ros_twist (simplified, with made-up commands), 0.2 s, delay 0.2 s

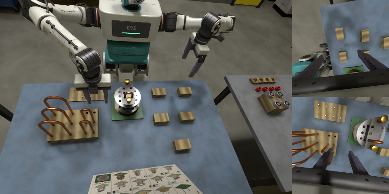R 519 -166 233, 0 0 -100, -4 100 0, 62. L 330 308 280, 0 0 -100, 100 4 0, 128. Base. Camera 898 -77 872, -52 18 -84, 11 98 15

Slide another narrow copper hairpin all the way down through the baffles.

right_twist: {linear: {x: 0.032, y: -0.085, z: -0.011}, angular: {x: -0.01, y: 0.00, z: -0.02}}
right_gripper: {position: 0.062}
left_twist: {linear: {x: 0.000, y: 0.000, z: 0.000}, angular: {x: 0.00, y: 0.00, z: 0.00}}
left_gripper: {position: 0.128}
cmd_vel: {linear: {x: 0.000, y: 0.000}, angular: {z: 0.00}}
